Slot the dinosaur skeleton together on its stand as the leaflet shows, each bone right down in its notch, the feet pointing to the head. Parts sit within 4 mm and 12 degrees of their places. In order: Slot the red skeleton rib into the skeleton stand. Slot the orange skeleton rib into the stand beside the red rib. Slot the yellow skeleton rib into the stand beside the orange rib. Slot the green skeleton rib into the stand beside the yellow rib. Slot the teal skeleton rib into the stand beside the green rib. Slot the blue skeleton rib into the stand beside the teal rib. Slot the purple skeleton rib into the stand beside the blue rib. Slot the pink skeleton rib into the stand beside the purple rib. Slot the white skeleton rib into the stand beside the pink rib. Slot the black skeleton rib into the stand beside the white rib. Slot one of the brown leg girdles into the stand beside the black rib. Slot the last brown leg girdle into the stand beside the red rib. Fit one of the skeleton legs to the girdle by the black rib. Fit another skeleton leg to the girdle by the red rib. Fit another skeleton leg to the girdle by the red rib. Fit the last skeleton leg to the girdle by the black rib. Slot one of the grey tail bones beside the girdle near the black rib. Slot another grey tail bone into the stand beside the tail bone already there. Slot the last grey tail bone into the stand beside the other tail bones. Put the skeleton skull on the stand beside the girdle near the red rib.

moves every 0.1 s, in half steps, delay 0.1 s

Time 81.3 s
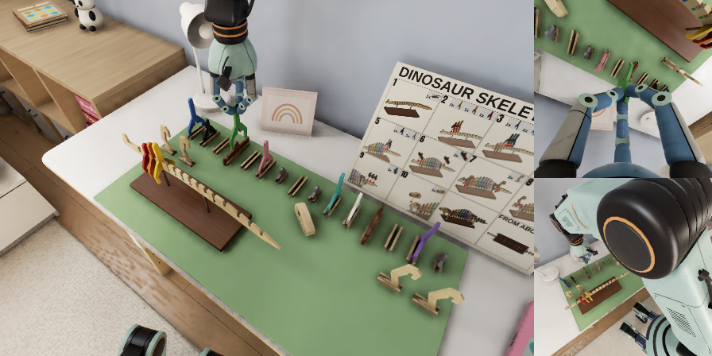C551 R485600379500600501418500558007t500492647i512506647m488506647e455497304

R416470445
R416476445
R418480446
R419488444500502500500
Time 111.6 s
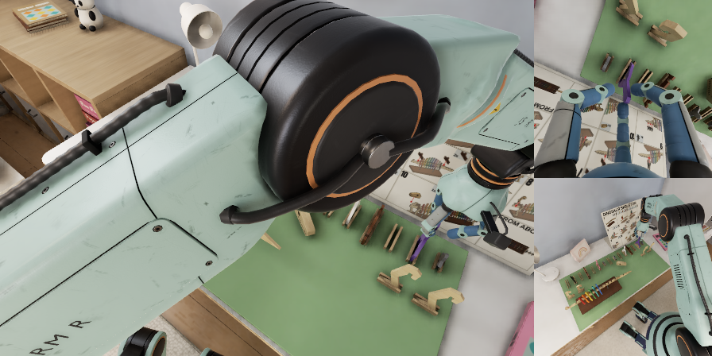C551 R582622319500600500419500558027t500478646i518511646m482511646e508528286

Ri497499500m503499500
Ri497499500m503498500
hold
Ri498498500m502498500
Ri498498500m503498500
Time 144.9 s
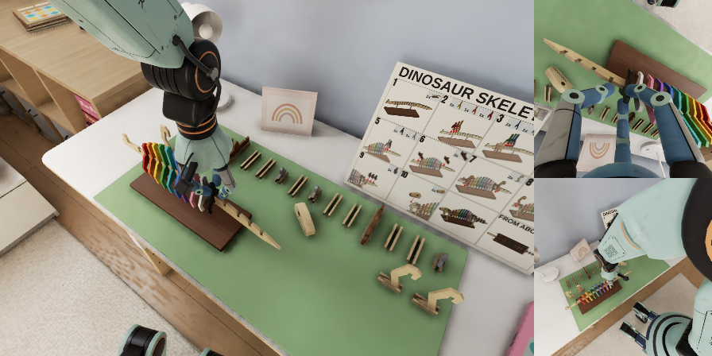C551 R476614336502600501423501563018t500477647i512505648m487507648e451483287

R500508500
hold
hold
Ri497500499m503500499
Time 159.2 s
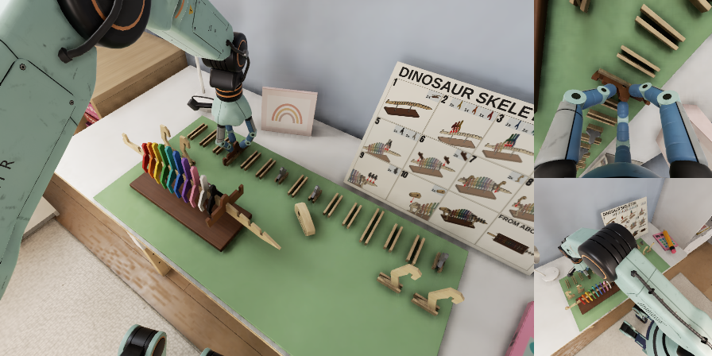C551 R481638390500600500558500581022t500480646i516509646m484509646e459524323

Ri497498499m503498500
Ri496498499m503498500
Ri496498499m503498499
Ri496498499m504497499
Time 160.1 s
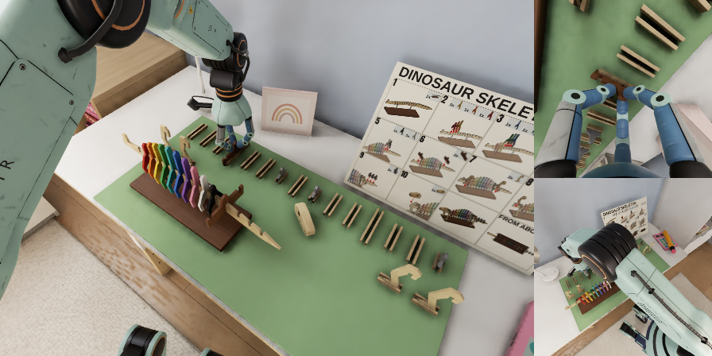C551 R481638390500600500558500581011t500480646i509504645m490505645e459524323

R500488500
R498474499
R497454498
R491436498
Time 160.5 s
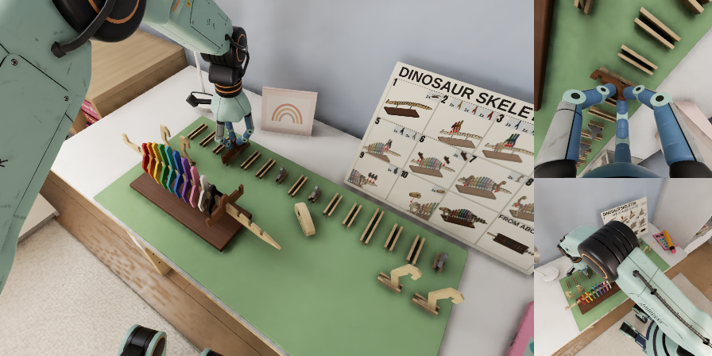C551 R481635390500600500558500581011t500479646i509504645m490504645e458522323

R478420496
R459416492
R437424488
R419444482
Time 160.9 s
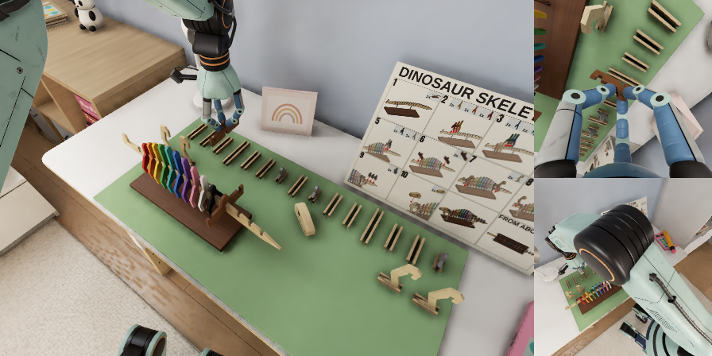C551 R474617389500600501558499581011t500479646i509504645m490504645e455511317

R407460480
R403472480
R398480479
R401482476
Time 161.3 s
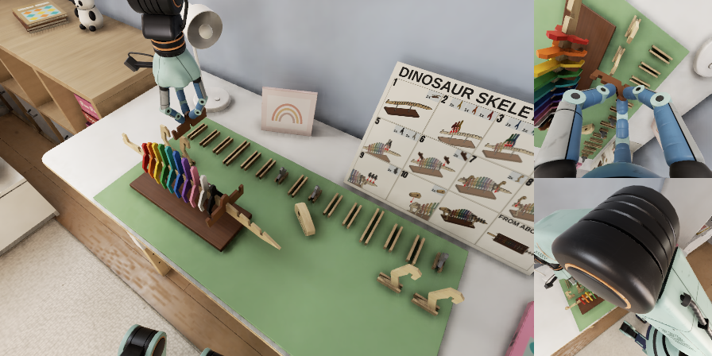C551 R453608385501600501559499581011t500479646i509504645m490504645e445501311

R410486460
R418490443
R433500440
R453510450
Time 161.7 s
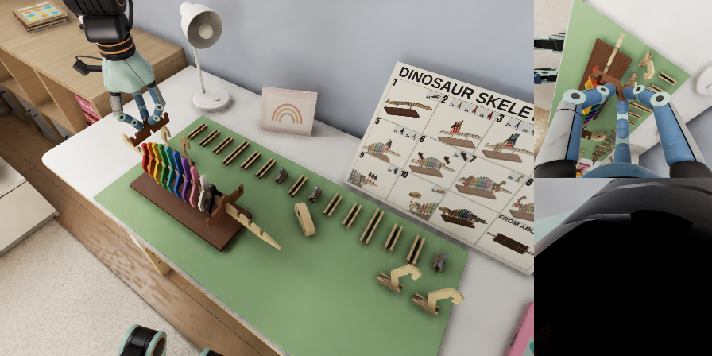C551 R436606376501600500559499581011t500479646i509504645m490504645e437494305

R473514472
R490514490
R498510499
hold
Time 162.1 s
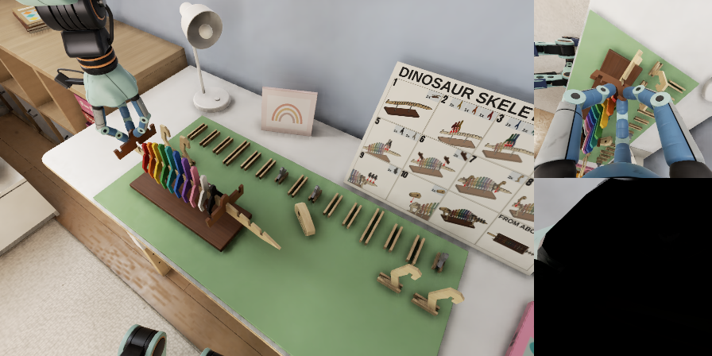C551 R429609369500600500558500581011t500479646i509504645m490504645e435491302

hold
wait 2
R499504502
R499510504500502500500
R499516504
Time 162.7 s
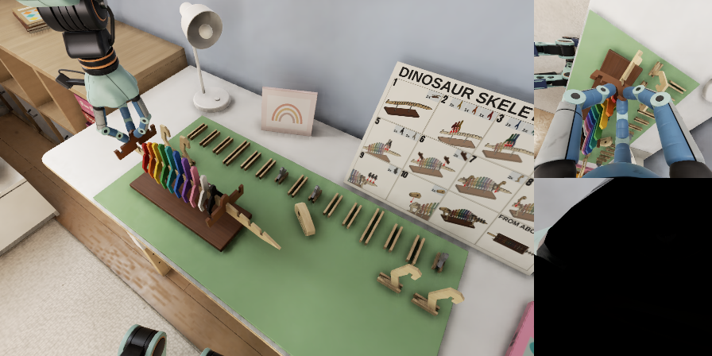C551 R429609370500600500558500581011t500479646i509504645m490504645e435492302

R499520502
R500522500
R500522500
R500520500
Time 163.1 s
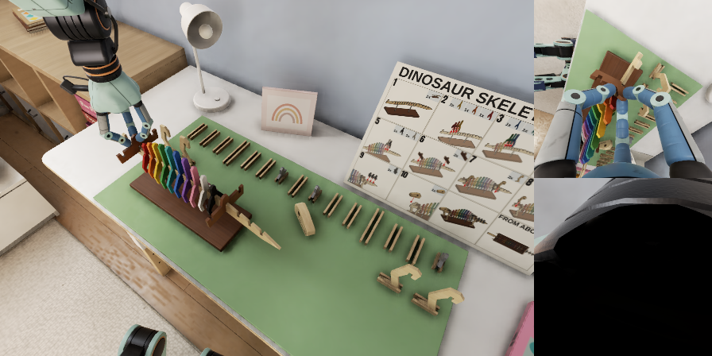C551 R429613370500600500559500581011t500479646i509504645m490504645e435494305

R500518500
R500514500
R500508500
hold
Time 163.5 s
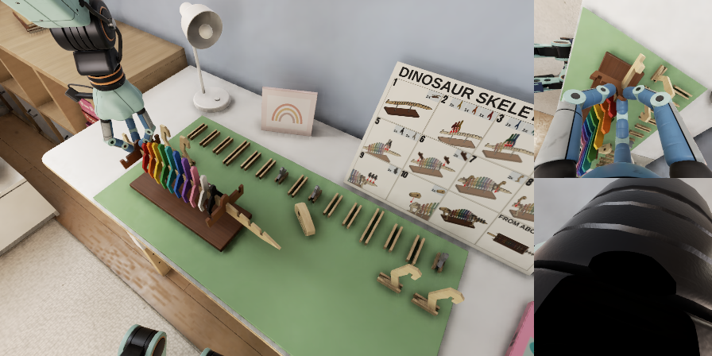C551 R429617370500600500559500581011t500479646i509504645m490504645e435495307

hold
Rt500497499i503501500m497501500
hold
Rt500496500i502502500m498502500
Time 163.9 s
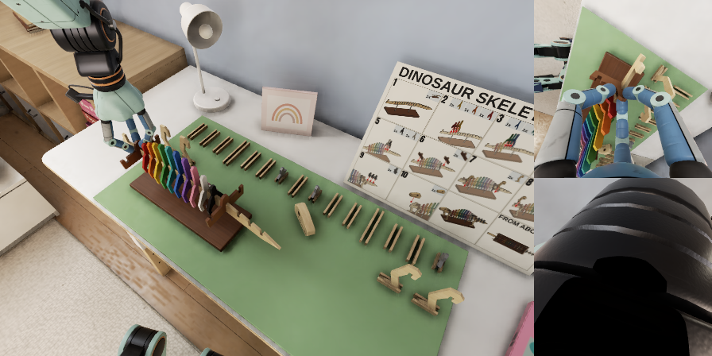C551 R429617370500600500559500581012t500479646i509504645m489504645e435495307

Rt500494501i502502500m498502500
Rt500494501i502502500m498502500
Rt500494500i503503501m497503501
Rt500495500i504503502m497503501
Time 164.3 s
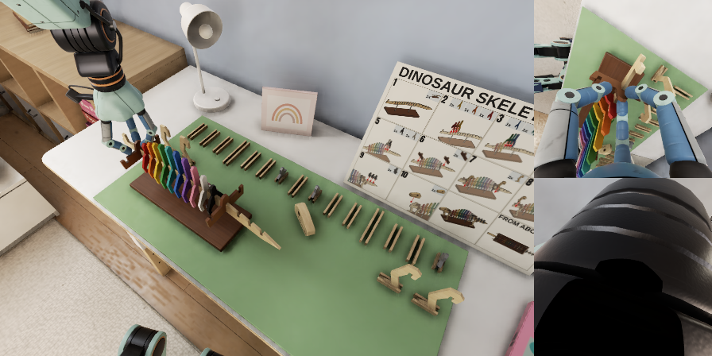C551 R429618370500600500559500581019t500473646i511505644m487506645e435496307

Rt500494500i504503502
hold
hold
hold
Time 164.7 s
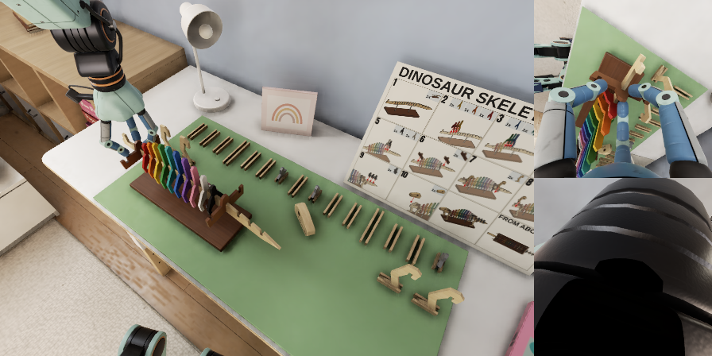C551 R429618370500600500559500581030t500466647i515509646m484509646e435496307

hold
R500482500
R502462501500504500500
R509446504500518500500
R517442510500534500500
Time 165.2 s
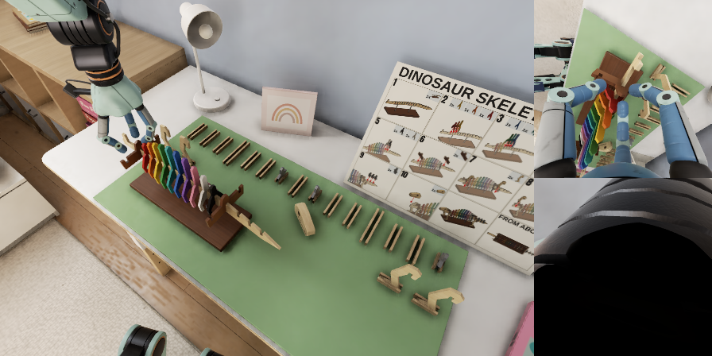C551 R429613370500600500560500580032t500465647i516509647m484509646e435494305

R529462514500556500500
R538490516500572500500
R542512517500576500500
R543518520500580500500
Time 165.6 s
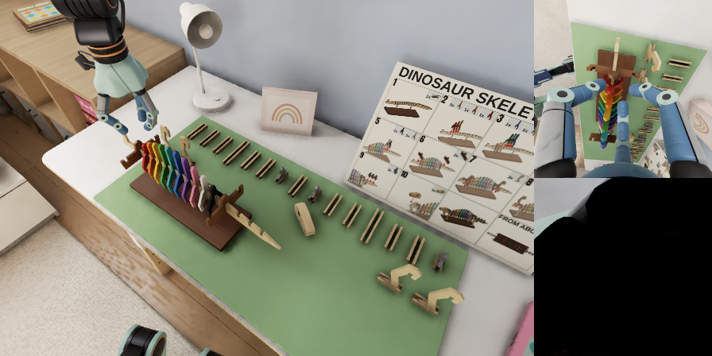C551 R434605373500600500582500557032t500465647i516509647m484509646e437492302

R541522518500578500500
R542522517500578500500
R541524516500578500500
R539526514501574498500
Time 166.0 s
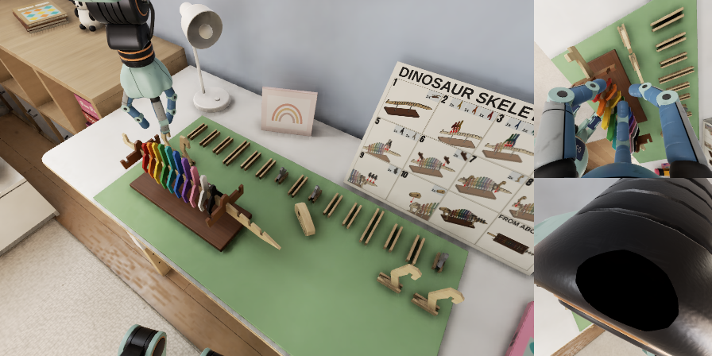C551 R444610377500600500600500492032t500465647i516509647m484509646e441496307

R535534514501566498500
R528536513501552498500
R515532506500530500500
R506520502500512500500
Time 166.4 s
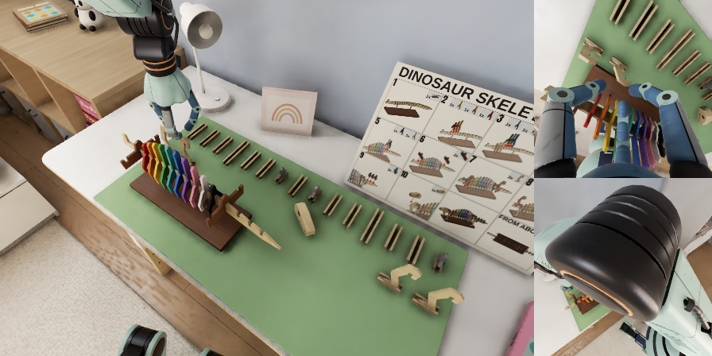C551 R452617380500600500584500446032t500465647i516509647m484509646e444501311

R500508500
hold
hold
hold
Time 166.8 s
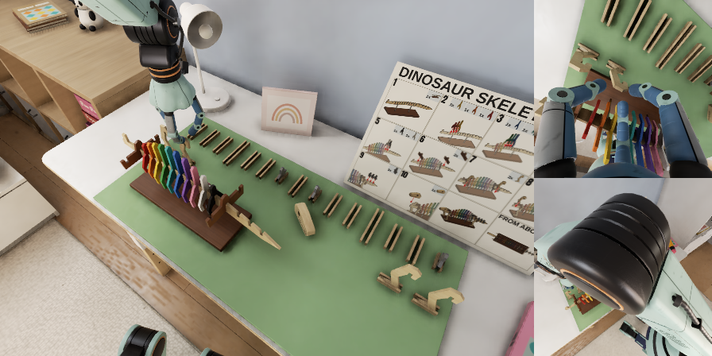C551 R452620380500600500581500442032t500465647i516509647m484509646e445503313

hold
R500514500
R502526501
R503530500500498500500
R501524498
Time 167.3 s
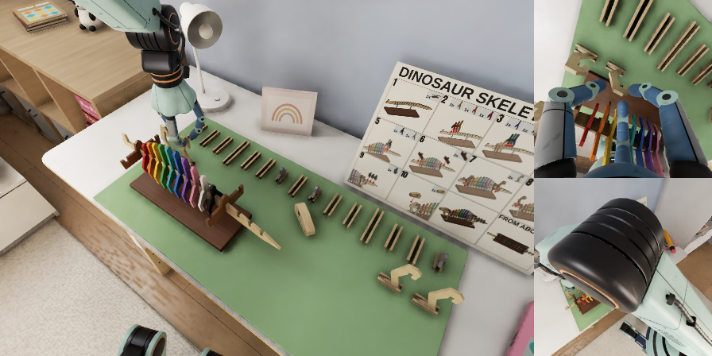C551 R453622380500600500581500442032t500465647i516509647m484509646e445504314

R500514500
hold
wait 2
Rt500505500i496498499m503498500
hold
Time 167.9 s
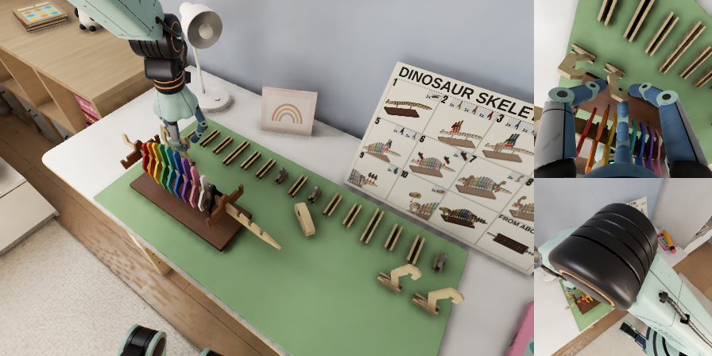C551 R453626380500600500582500443032t500465647i516509647m484509646e445506315

Ri496498499m504498499
Ri496498499m504498499
Ri496498499m504498499
Ri496498499m504498499
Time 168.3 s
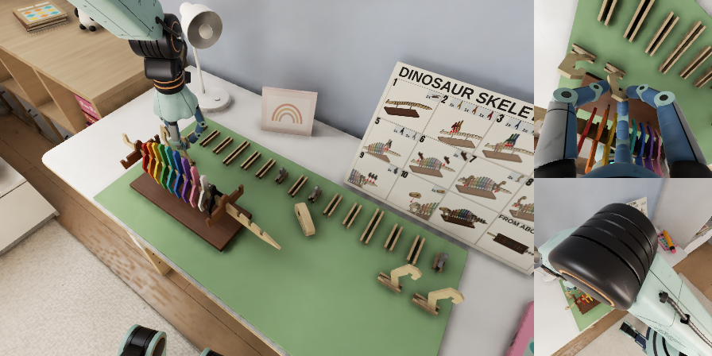C551 R453626380500600500582500443023t500469647i512507645m488507646e445506315

Ri496498499m504498499
Ri496498499m505498498
Ri496498498
hold
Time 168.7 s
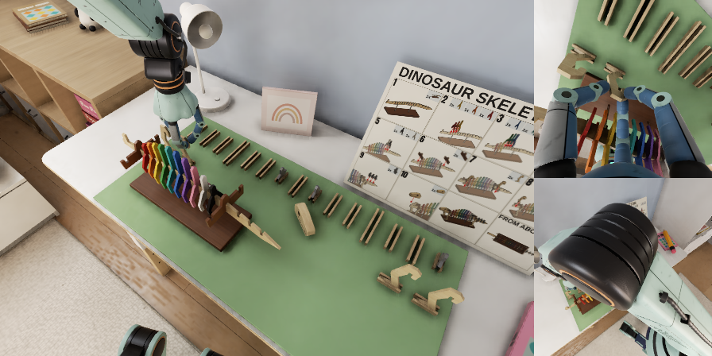C551 R453626380500600500582500443018t500469647i509505645m490505645e445506315

hold
R498488499
R498474499
R498452499
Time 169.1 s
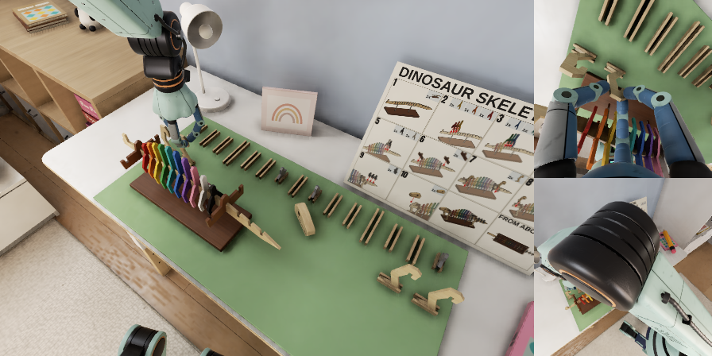C551 R453624380500600500582500443018t500469647i509504645m490505645e445505315

R498430499
R501412496
R507402490
R513396480
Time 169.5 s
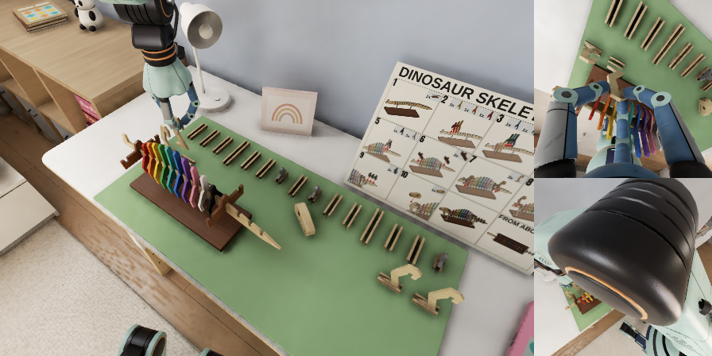C551 R453608379500600500582500443018t500469647i509504645m490505645e444498309

R515400466
R516404452
R518412436
R523430420
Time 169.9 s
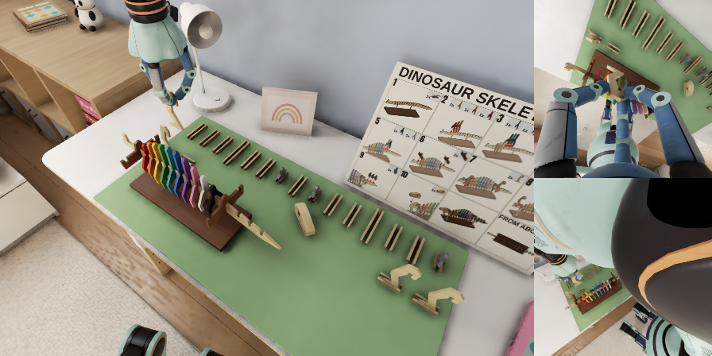C551 R456586371500600501582500443018t500469647i509504645m490505645e444487295

R528452406
R531474398497502500500
R531492398
R530506400
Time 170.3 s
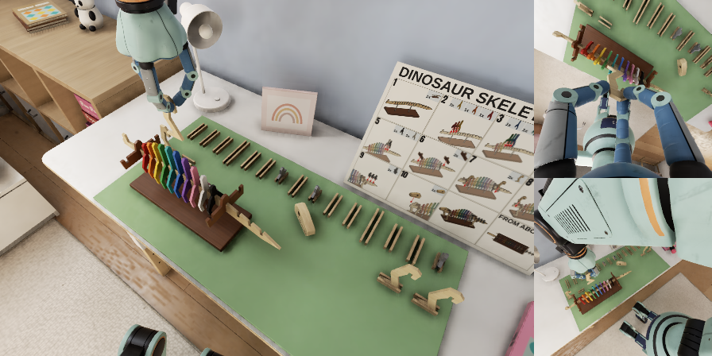C551 R462577350500600501581501442018t500469647i509504645m490505645e442477276

R529516404
R525532416
R520548430
R513562452
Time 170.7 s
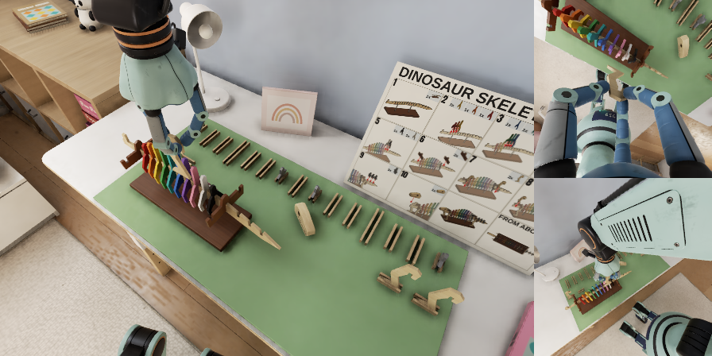C551 R468582330500600500581500442018t500469647i509504645m490505645e440473263

R508570473
R505576486
R502576497
R500578500
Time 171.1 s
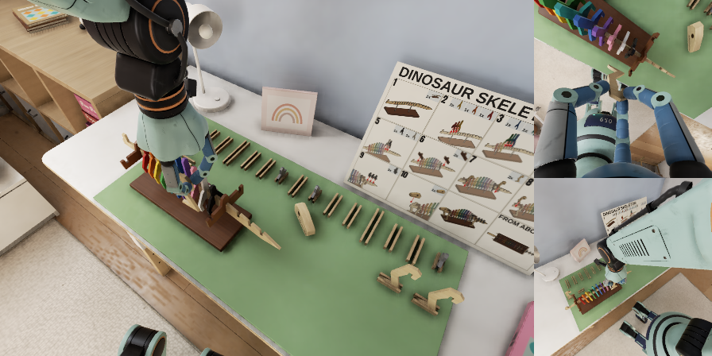C551 R470598325500600499581500442018t500469647i509504645m490505645e442474268

R501572498500500500500
R514556495
R529538494
R532520494
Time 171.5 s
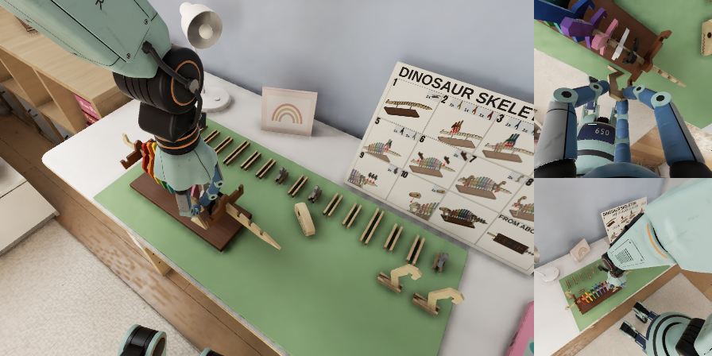C551 R472612324499600499581500442018t500469647i509504645m490505645e447478279

R524506495
R512500497
hold
hold
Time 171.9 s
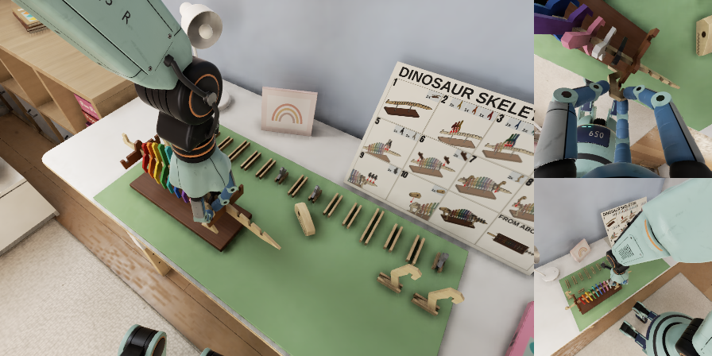C551 R476613323500600499581500442018t500469647i509504645m490505645e450480281

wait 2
R503504500502504504500
R504508498504508508500
R504508498502506507500
R503506500502504504500
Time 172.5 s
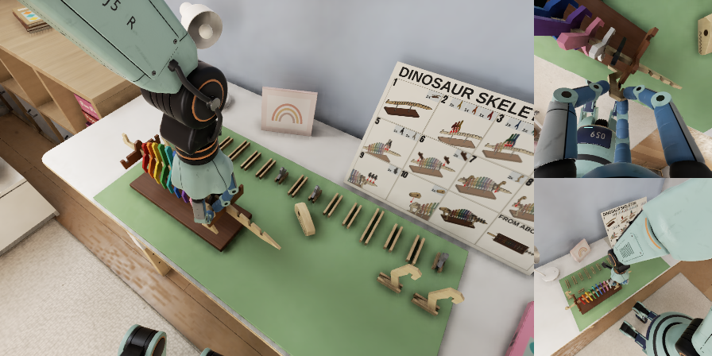C551 R476614323498600500580502440018t500469647i509504645m490505645e451480281

R500510500
R500516500
R500520500
R500518500
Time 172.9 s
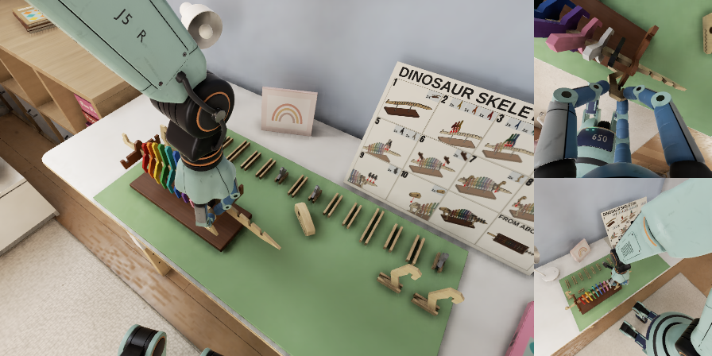C551 R477617323495600502578505438018t500469647i509504645m490505645e452481283

R500514500
R498512499
R500510500
R502506501
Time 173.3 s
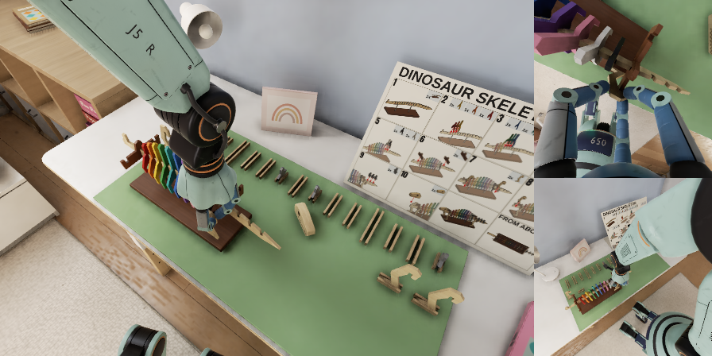C551 R477620323495600502578505438018t500469647i509504645m490505645e454483285

hold
R500500500
hold
hold
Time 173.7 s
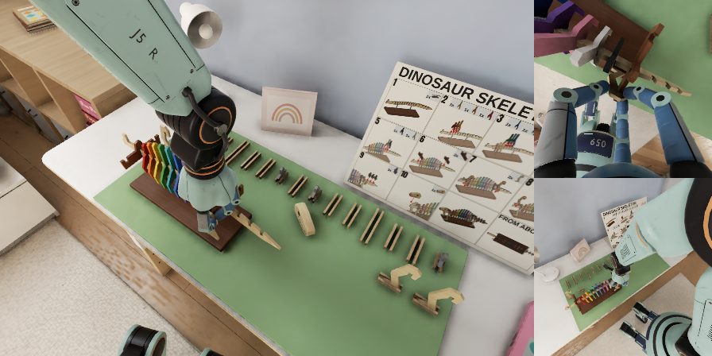C551 R477621323495600502578505438018t500469647i509504645m490505645e454483286

R500504500
R500506500
R500506500
R500506500
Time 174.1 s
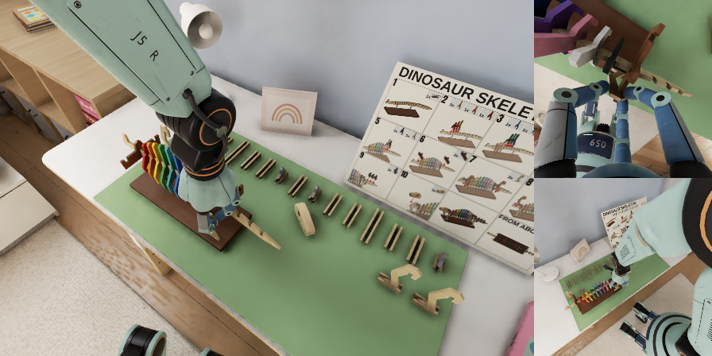C551 R477621323495600502578505438018t500469647i509504645m490505645e455484286

hold
hold
hold
Rt500495500i503501500m497501500
hold
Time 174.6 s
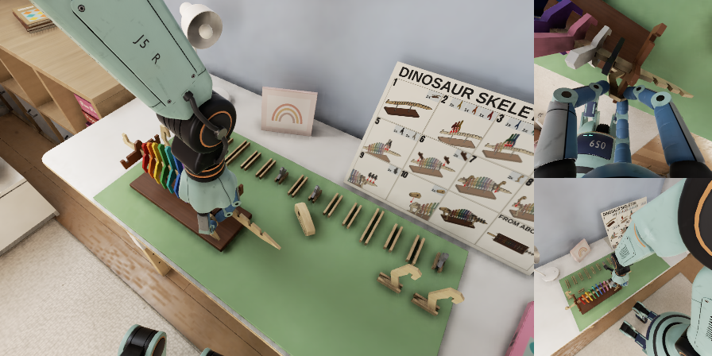C551 R477622323495600502578505438018t500469647i509504645m490505645e455484287

Ri502502500m498502500
Ri502502500m498502500
Ri502502500m498502500
Ri504503501m496503501
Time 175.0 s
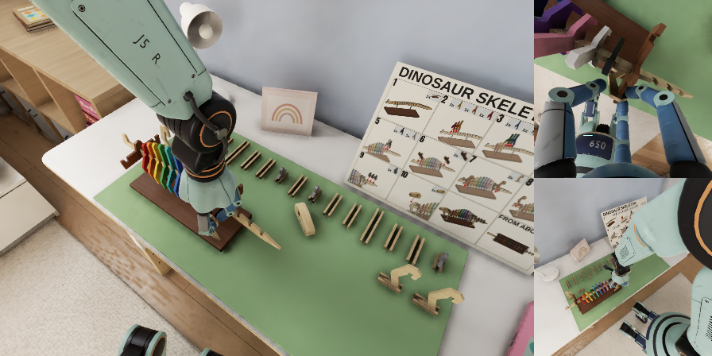C551 R477622323495600502578505438025t500465647i512506645m488506645e455484287

Ri505503502
Ri503503502
hold
Rm499501501
hold
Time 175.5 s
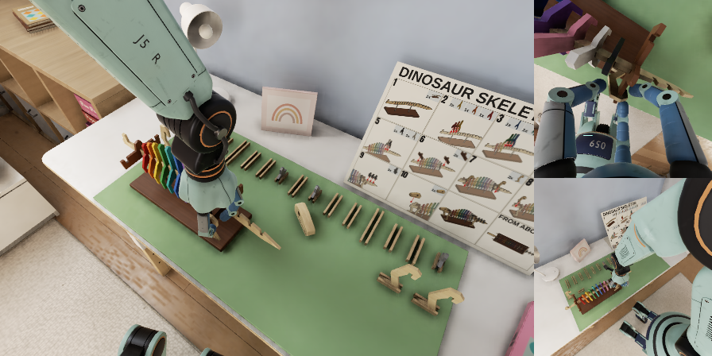C551 R477622323495600502578505438032t500465647i516509646m484509646e455484287

hold
R500482497
R504462495499496502500
R523448492500478500500
R547446488503460500500
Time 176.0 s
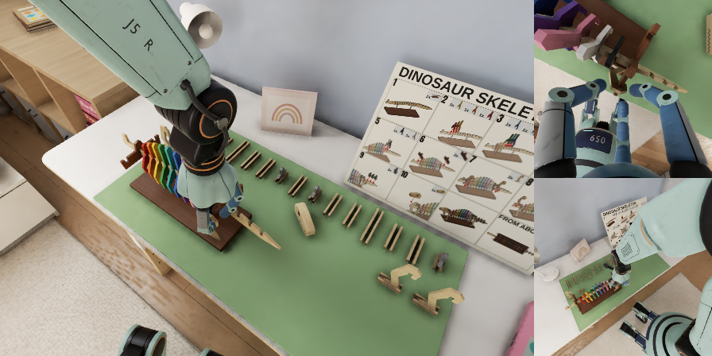C551 R477618323495600501579505439033t500465647i516510647m483510647e453482284

R566466482503442500500
R577492478502432497500
R580506473502428497500
R579506472502428497500
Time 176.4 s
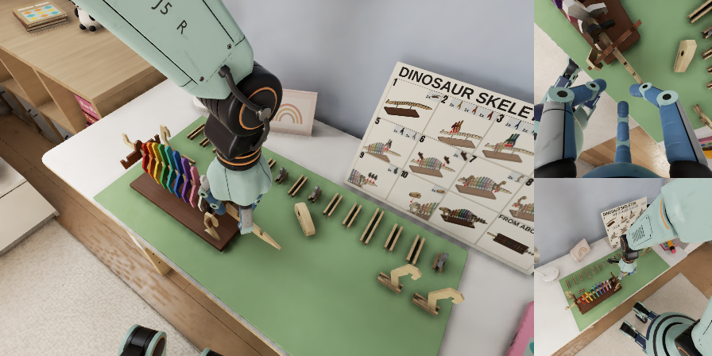C551 R492611318495600502598505483033t500465647i516510647m483510647e455480279

R579506474502428497500
R582506477502428497500
R582506477501428496500
R581506476501426496500
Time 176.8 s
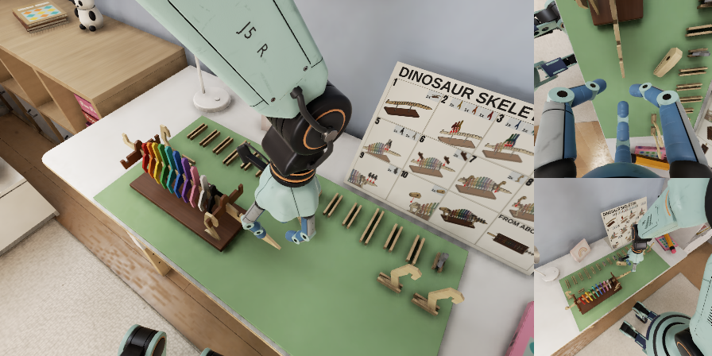C551 R510612312495600501593504536033t500465647i516510647m483510647e464484280

R575506474502428497500
R576506472502426497500
R578506473502426497500
R578506473501428496500
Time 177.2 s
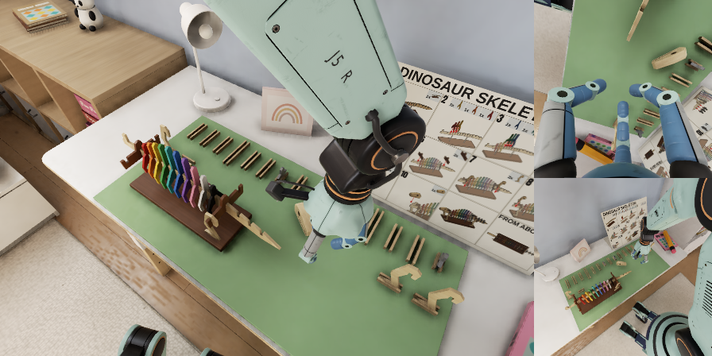C551 R527614307496600501559501580033t500465647i516510647m483510647e473488280

R578506473501428496500
R579506474500428497500
R580504477500428497500
R581504476501428498500
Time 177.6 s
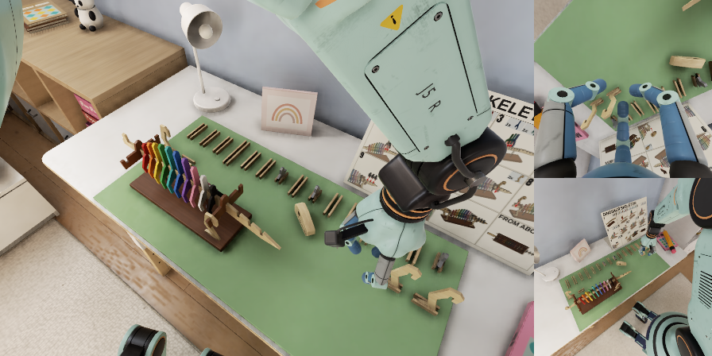C551 R543615302498600501516500599033t500465647i516510647m483510647e483494279

R578504476502428497500
R578504476501428496500
R581504476500428497500
R580504477500428497500
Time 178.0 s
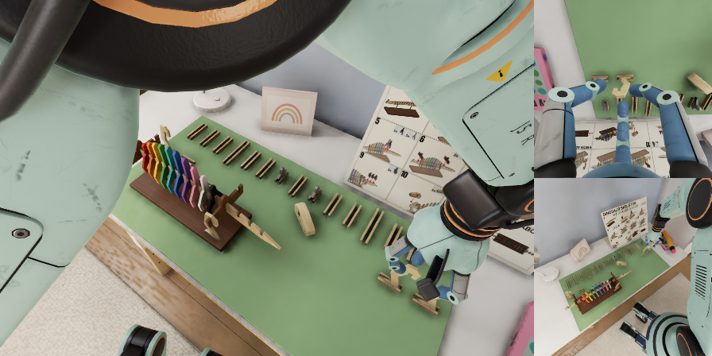C551 R563615295499600500455499589033t500465647i516510647m483510647e494501277

R572508481500436497500
R562510481500446497500
R537516488501466498500
R516518492501486498500
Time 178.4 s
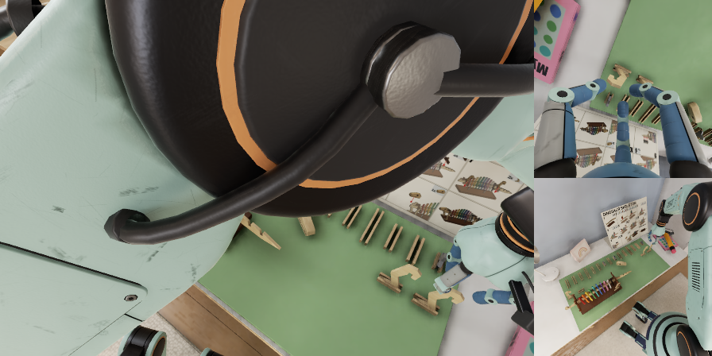C551 R577617291499600500421499561033t500465647i516510647m483510647e503511275

R504510498500496497500
R500504500
hold
R500500500
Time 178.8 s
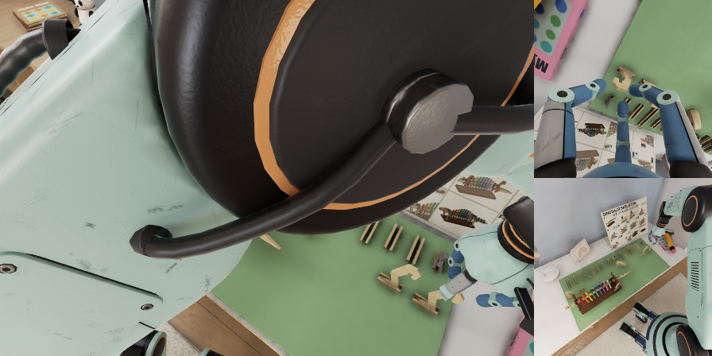C551 R578620290500600500418500558033t500465647i516510647m483510647e505513274

hold
hold
R500516500
R500532497
R500536497
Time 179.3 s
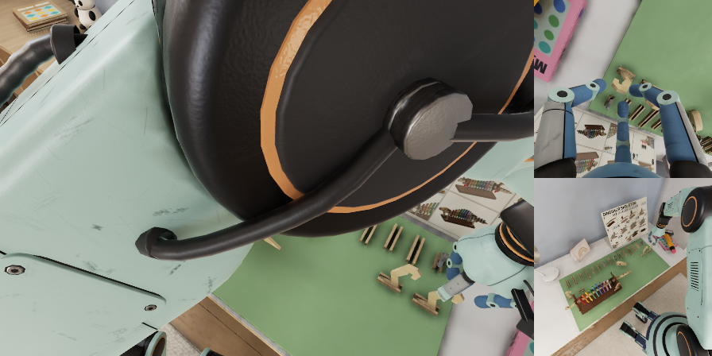C551 R578622290500600500419500558033t500465647i516510647m483510647e505513274

R498530499
R500518500
hold
R500500500
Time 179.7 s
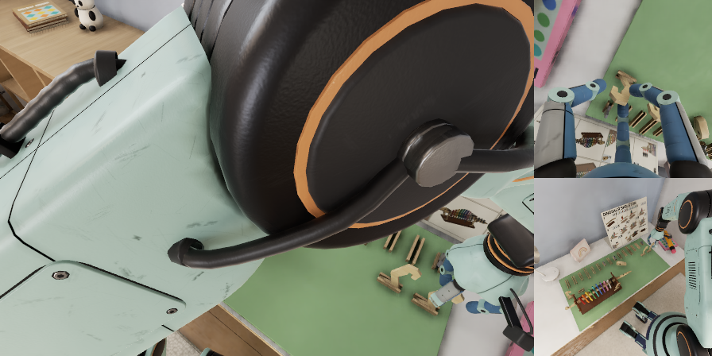C551 R578627290500600500419500558033t500465647i516510647m483510647e507517275

hold
Ri498498500m503498500
Ri496498499m504498499
Ri496498499m504497499
Ri496498499m505497499
Ri496497499m504497499
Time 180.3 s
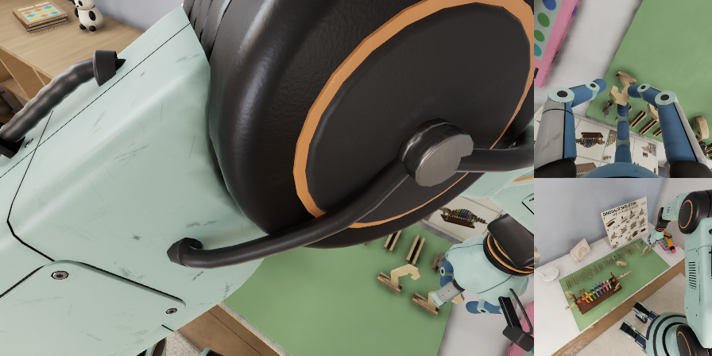C551 R578627290500600500419500558029t500465647i514508646m486508646e507516275

Ri496497499m505497498
Ri496497499m505497498
Ri495498498m505498497
Ri495498497m506498497
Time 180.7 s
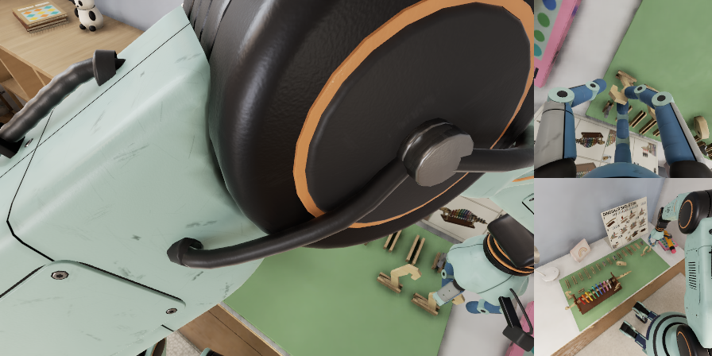C551 R578627290500600500419500558022t500465647i510505645m491505645e507516275

hold
Ri495499498
Rm505500498
hold
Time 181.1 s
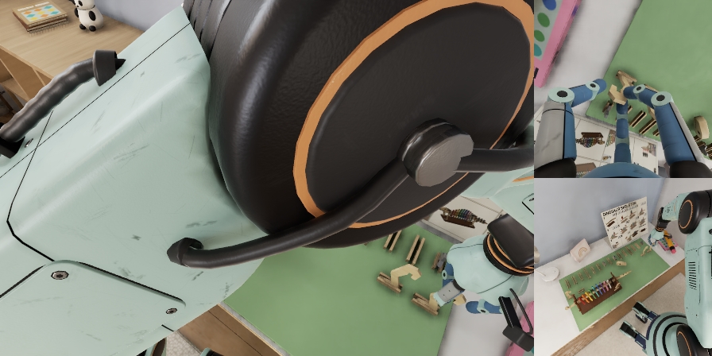C551 R578627290500600500419500558020t500465647i510504645m491504645e507516275

R500498500
R500490500
R497476500
R497454500
